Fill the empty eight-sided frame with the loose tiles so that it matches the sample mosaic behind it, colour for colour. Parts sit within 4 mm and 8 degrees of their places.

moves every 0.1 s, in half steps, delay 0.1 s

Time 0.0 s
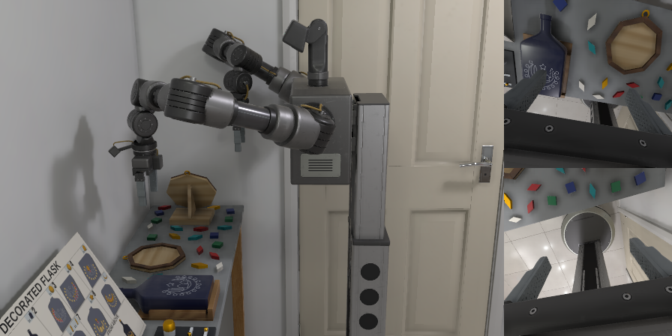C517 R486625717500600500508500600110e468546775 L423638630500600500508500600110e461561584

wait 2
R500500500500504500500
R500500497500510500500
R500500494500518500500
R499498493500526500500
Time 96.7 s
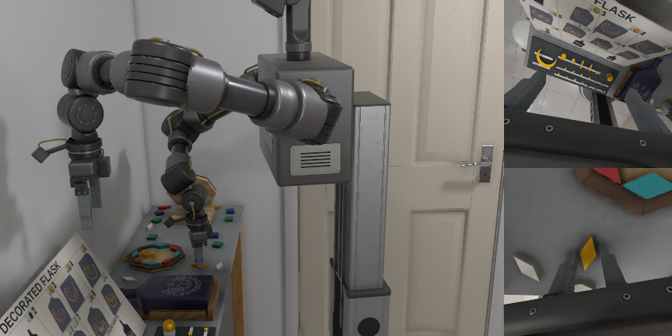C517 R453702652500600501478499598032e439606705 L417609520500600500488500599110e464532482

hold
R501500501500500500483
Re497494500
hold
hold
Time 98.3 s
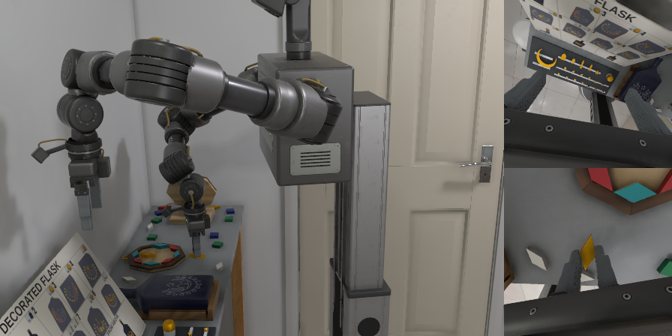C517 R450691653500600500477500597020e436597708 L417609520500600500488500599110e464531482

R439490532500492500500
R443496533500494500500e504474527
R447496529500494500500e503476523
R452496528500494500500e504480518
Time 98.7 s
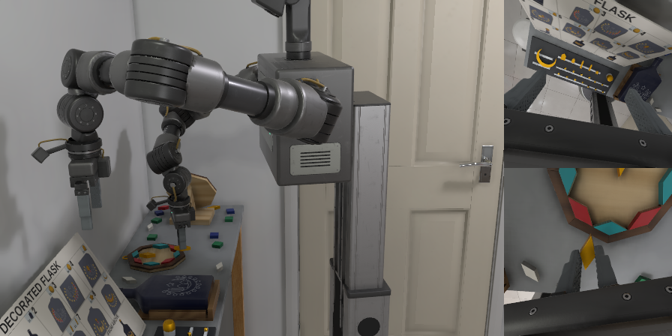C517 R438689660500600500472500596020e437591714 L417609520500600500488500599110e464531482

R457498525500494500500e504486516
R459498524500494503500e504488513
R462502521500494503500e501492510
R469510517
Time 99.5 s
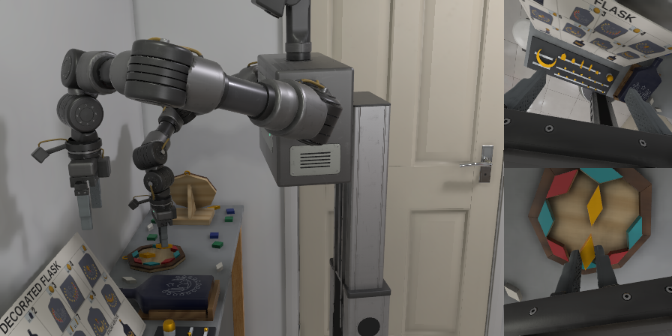C517 R424693667500600500466500594020e438591716 L417608520500600500488500599110e464532482

R501516501
R500512500
hold
R500502500
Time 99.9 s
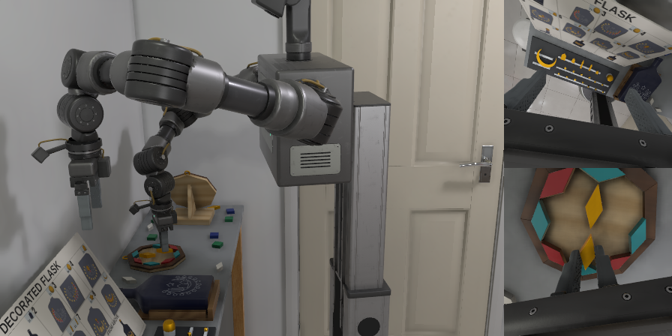C517 R424696667499600500466500594020e438592716 L417608520500600500488500599110e464532482

hold
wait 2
R500502500
R499506499
R499508499
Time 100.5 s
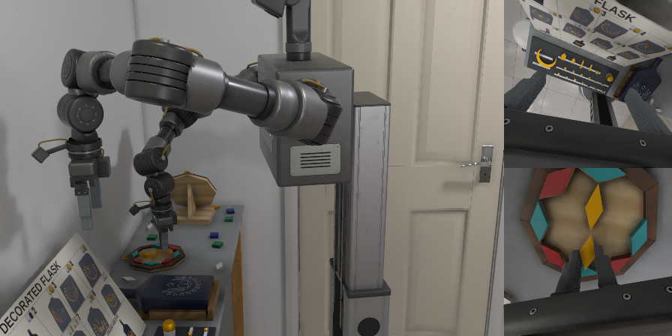C517 R424697667499600500466500594020e438593716 L417608520500600500488500599110e464532482

R499510501
R499512501
R500510500
R501506499
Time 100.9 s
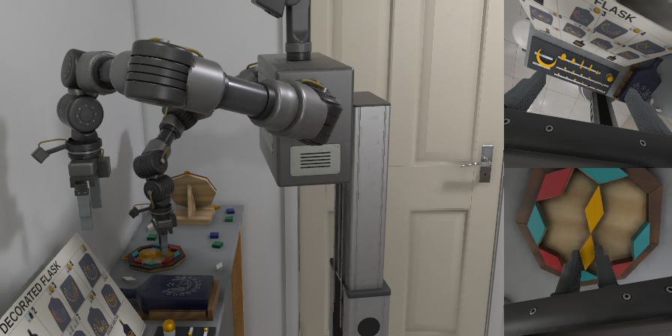C517 R424699667499600500466500594020e438594715 L417608520500600500488500599110e464532482

R501504501
hold
hold
R500500500
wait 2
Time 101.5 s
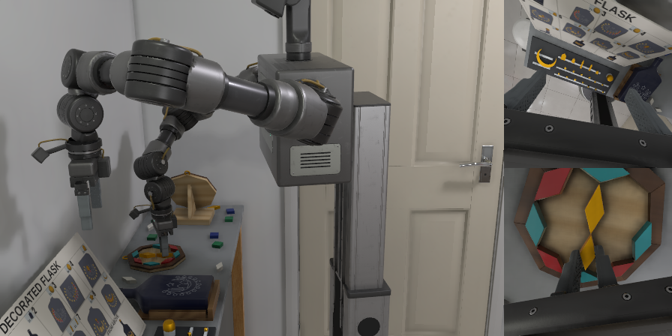C517 R424700667499600500466500594020e438595715 L417608520500600500488500599110e464532482

hold
hold
hold
R501500499
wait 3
R500500500500500500514
R500500500500500500512
hold
hold
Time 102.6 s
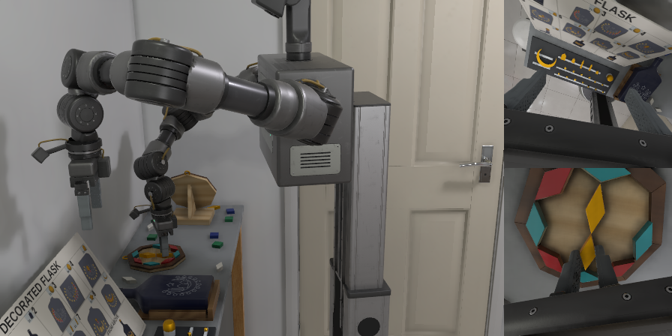C517 R424700667499600500466500594034e438595715 L417608520500600500488500599110e464532482

hold
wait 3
R500490500
R501480501
R504464504
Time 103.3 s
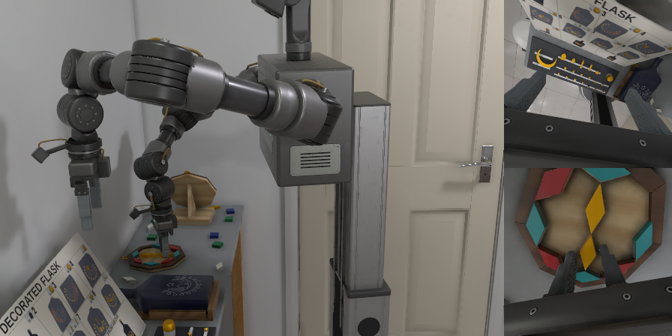C517 R424698667499600500466500594032e438593716 L417608520500600500488500599110e464532482

R513454513501502499500
R529462536500508500500e518470541
R549478561499512499500
R558494577499514499500
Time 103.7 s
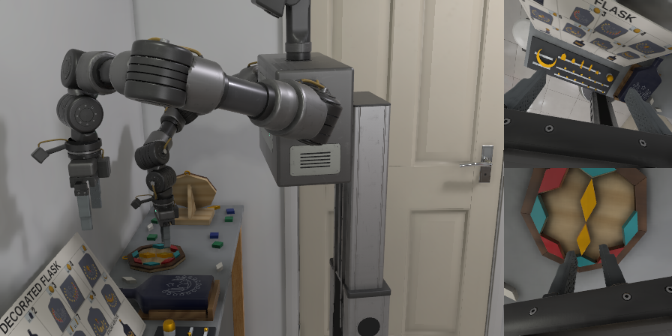C517 R428691672499600500470499595032e442588725 L417609520500600500488500599110e464531482

R563500581500514500500
R563502581500516500500
R565502581500516500500
R565500581500514500500
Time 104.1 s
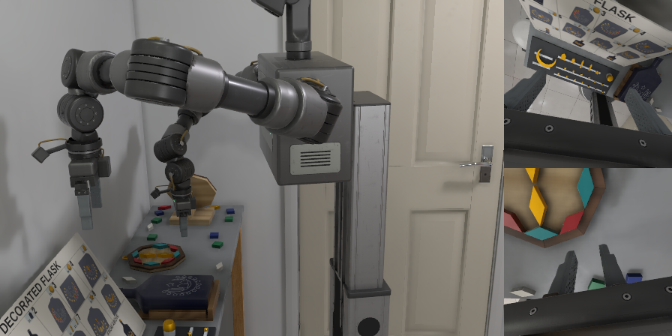C517 R441691689499600500480500598032e457586741 L417608520500600500488500599110e464531482

R565498581500514500500
R567498583500516500500
R564500586500516500500
R564502586500514500500
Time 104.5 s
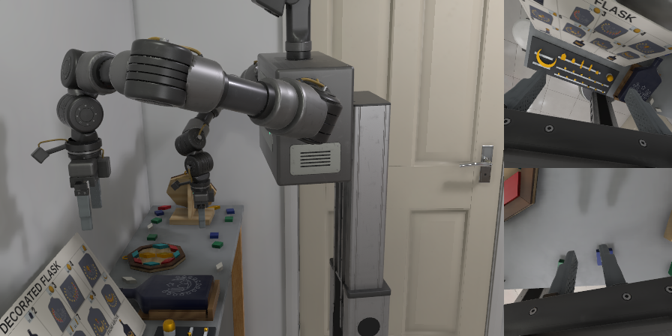C517 R455690707499600500491500600032e475581754 L417608520500600500488500599110e464531482

R565500584500514500500
R563500584500514500500
R557500590500514500500
R544502594500510500500
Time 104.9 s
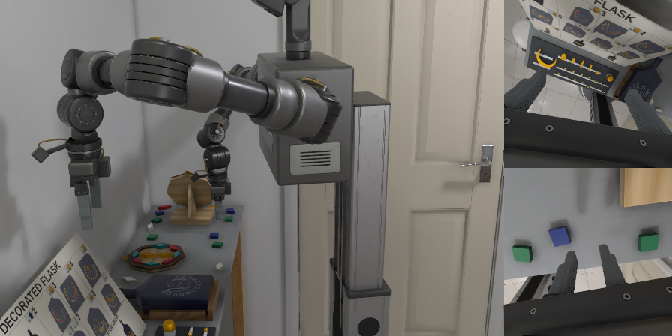C517 R468691725500600500502500600032e493574762 L417608520500600500488500599110e464531482

R531504598500506500500
R519508599500504500500
R512508598
R507506591
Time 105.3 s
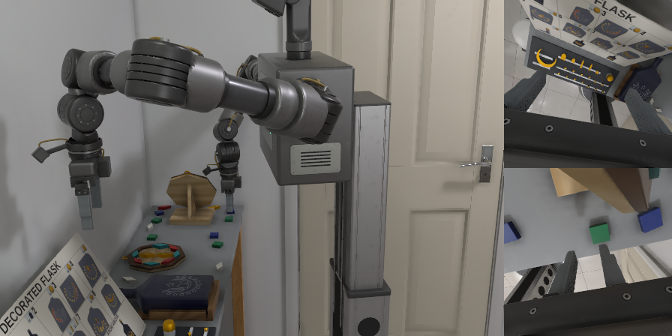C517 R474692746500600500506500600032e502568764 L417608520500600500488500599110e464531482

R506504584
R506502572
R505502559
R504502547
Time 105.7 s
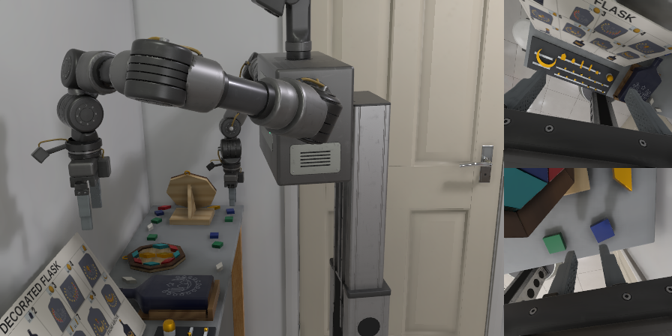C517 R476693762500600500506500600032e504567764 L417608520500600500488500599110e464531482

R502502537
R503500525
R500500517
R500500508
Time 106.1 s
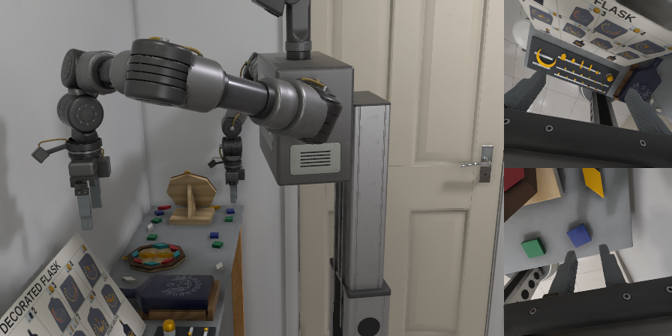C517 R476693770500600500506500600032e504567764 L417608520500600500488500599110e464531482

hold
hold
R494502503500500500504
R487502507
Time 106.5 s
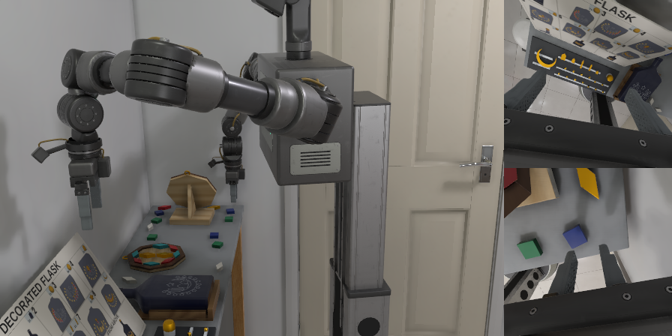C517 R476693770500600500506500600032e503567764 L417608520500600500488500599110e464531482

R472504511
R460508516500500500497
R450510518
R445510515
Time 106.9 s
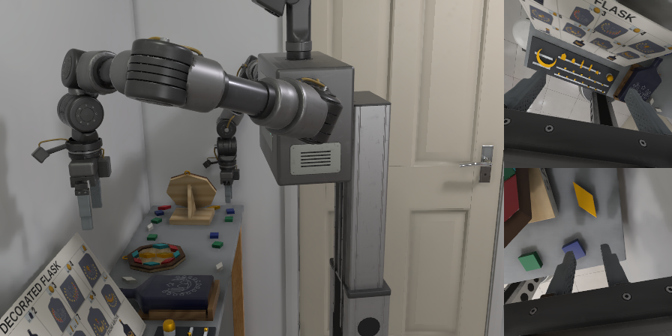C517 R468695774500600500506500600033e499571763 L417608520500600500488500599110e464531482

R445510512
R452510511
R460512505
R472516502
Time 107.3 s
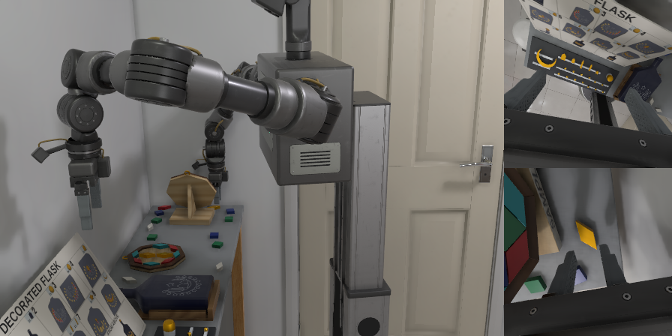C517 R458697776500600500506500600033e492576761 L417608520500600500488500599110e464531482

R483520503
R493520501
R497516500
R500510500
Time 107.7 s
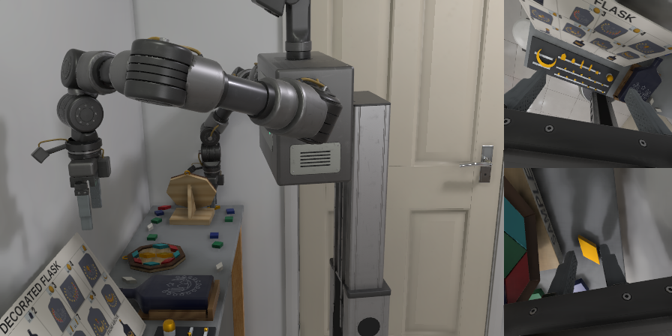C517 R455701776500600500506500600033e488580759 L417608520500600500488500599110e464531482

hold
hold
R499500499
hold
hold
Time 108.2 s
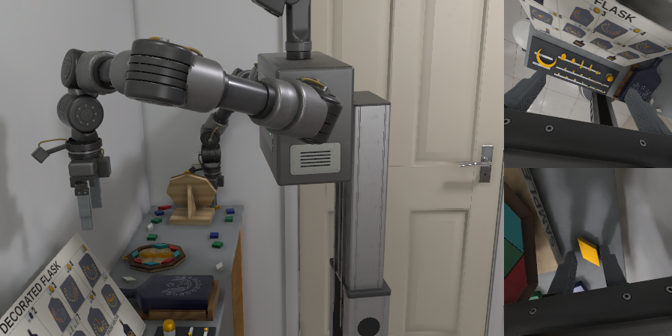C517 R455702776500600500506500600033e488580759 L417608520500600500488500599110e464531482

R500500500
R501502501
hold
hold
hold
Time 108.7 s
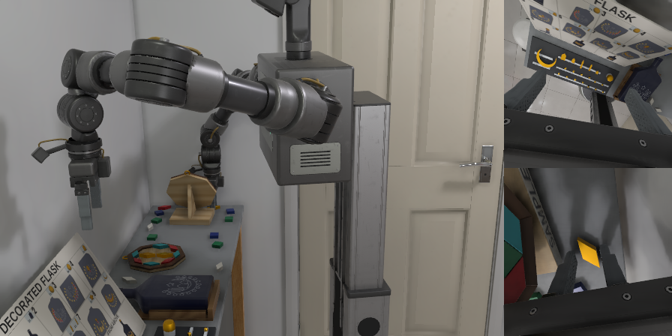C517 R455702776500600500506500600033e488581759 L417608520500600500488500599110e464531482

R500500500500500500482
hold
hold
hold
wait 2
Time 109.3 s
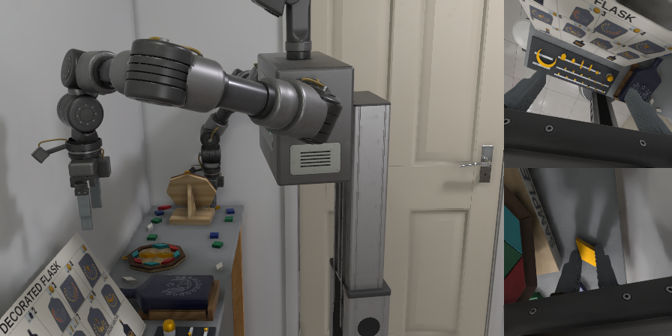C517 R455702776500600500506500600020e487581759 L417608520500600500488500599110e464531482

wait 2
R500492500
R503484500
R516474499
R531470495
R554472489
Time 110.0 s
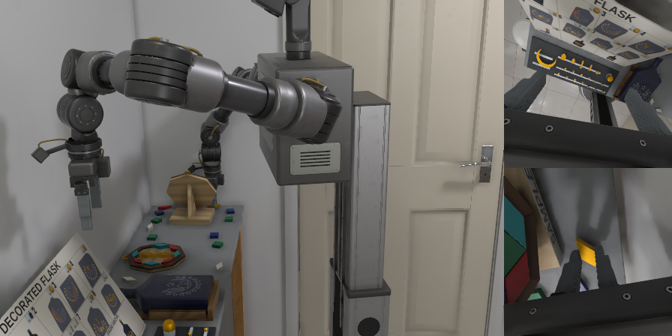C517 R457698776500600500506500600020e492576761 L417609520500600500488500599110e464531482

R571480481
R575482460500498500500
R566482436500496500500
R544484413499492499500
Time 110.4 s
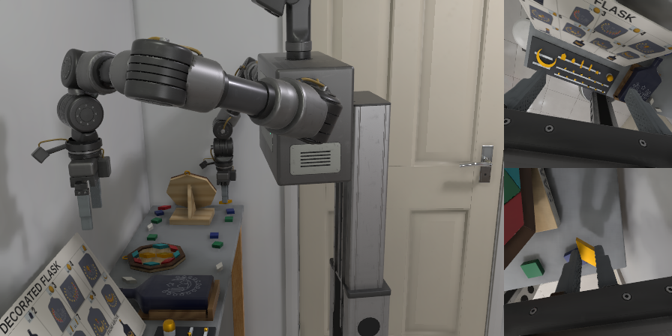C517 R471694770499600501505499600020e502568764 L417608520500600500488500599110e464531482

R520490400499488499500
R503494397499484499500
R494494394500484500500
R486492397500482500500
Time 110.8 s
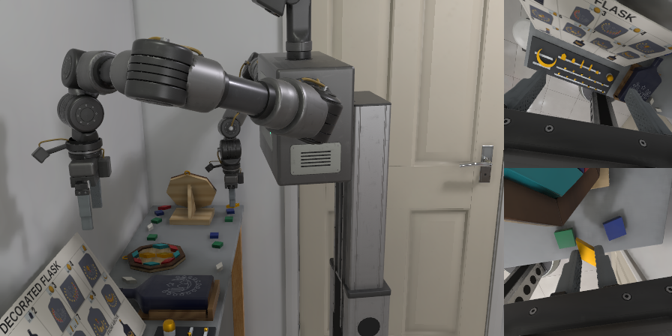C517 R475692749500600501496499600020e502568764 L417608520500600500488500599110e464531482

R479490398499480499500
R469494402499476499500
R456496406500472500500e437538481
R442498414500468500500e424538474
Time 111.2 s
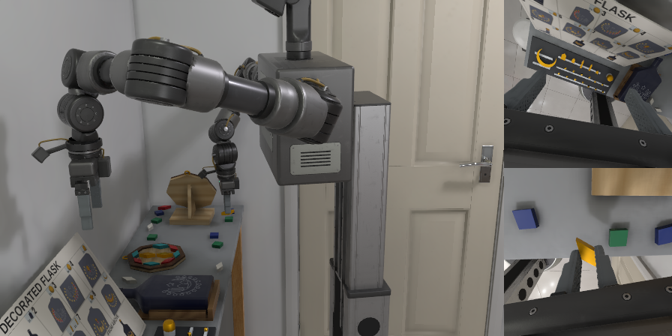C517 R470690728500600500480500598020e492575761 L418608520500600500488500599110e464531482

R432498421500464500500
R430500428500464500500
R430498431500466500500
R433496434500466500500
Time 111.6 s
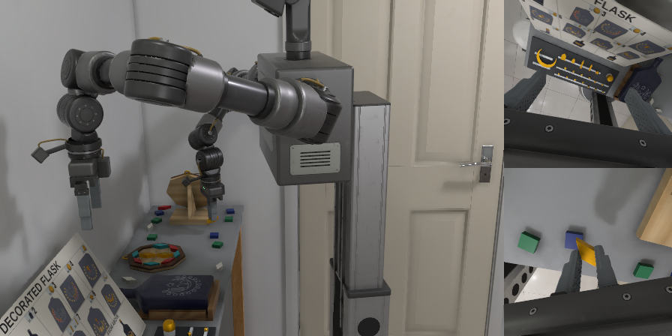C517 R456690712500600500456500590020e476582754 L417609520500600500488500599110e464531482

R434496438500466500500
R437500441500468500500
R438502443500470500500e431514450
R444502448500472500500
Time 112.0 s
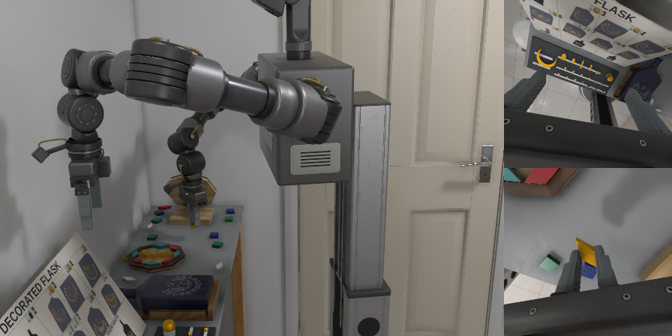C517 R442690699500600500436500577020e461586744 L417608520500600500488500599110e464531482

R448498453500474500500
R452498454501476501500
R457498456501476501500
R460498456500478500500
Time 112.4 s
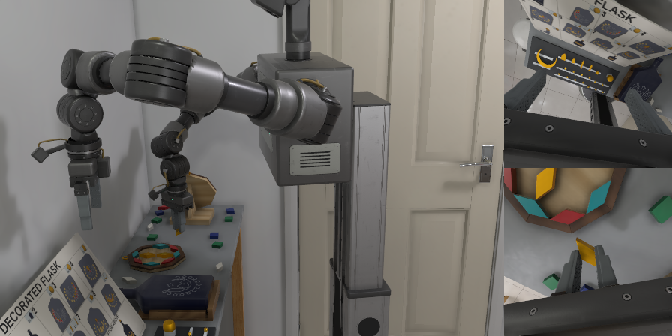C517 R431690689500600500423499563020e451588735 L417608520500600500488500599110e464531482

R460498456500480500500
R461500460500480500500
R466500466500482500500
R469500471500484500500
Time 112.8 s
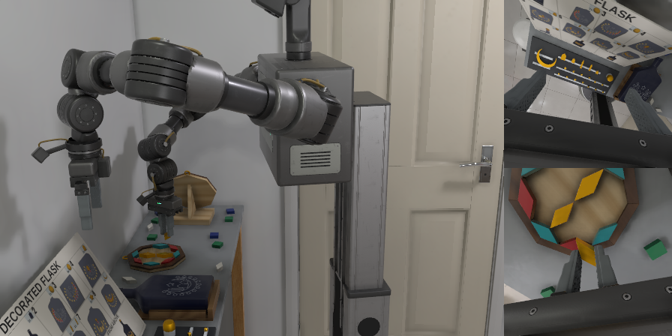C517 R423689680500600500414500551020e444589727 L417609520500600500488500599110e464531482

R472500474500486500500
R479508479500490500500
R486518486500492500500
R494524494
